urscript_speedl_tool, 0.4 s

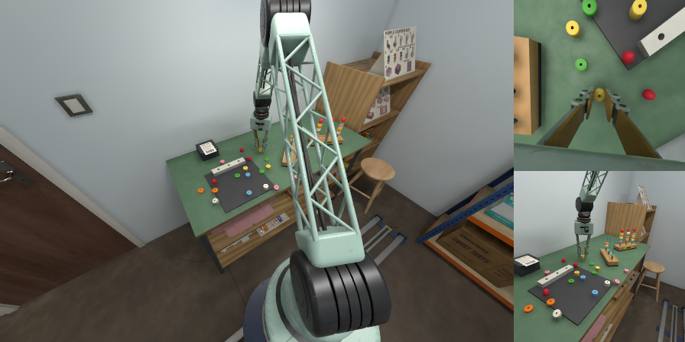R 26 739 934, 0 100 0, -98 0 22, 26. Camera 785, 0 72 69, 100 0 0

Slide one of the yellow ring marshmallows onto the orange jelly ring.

speedl(in_tool([-0.009, -0.017, -0.122, 0.00, 0.00, 0.00]), a=5)
rq_move(221)
